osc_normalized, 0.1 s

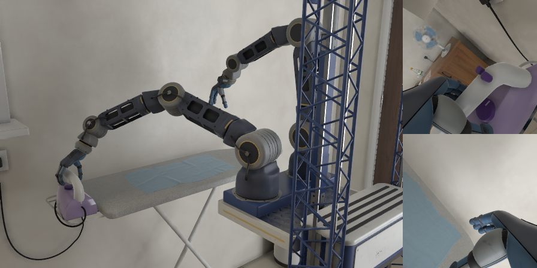R 653 -81 1195, 0 0 -100, 100 0 0, 81, tips 13 -10 103, 18 89 104, 3 90 105, -11 90 102. L 749 559 972, 0 0 -100, 0 -100 0, 56, tips 13 -5 104, 18 -73 105, 3 -73 105, -10 -74 102. Camera -619 1012 1498, 76 -60 -25, -62 -79 0

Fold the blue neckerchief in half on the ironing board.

[0.000, 0.000, 0.000, 0.000, 0.000, 0.000, -1.00, 0.000, 0.000, 0.000, 0.000, 0.000, 0.000, 0.000, 0.000, 0.000, 0.000, 0.000, 0.000, 0.000, 0.001, 0.099, 0.000, 0.000, 0.000, -0.38, 0.000, 0.000, 0.000, 0.000, 0.000, 0.000, 0.000, 0.000, 0.000, 0.000, 0.000, 0.000]
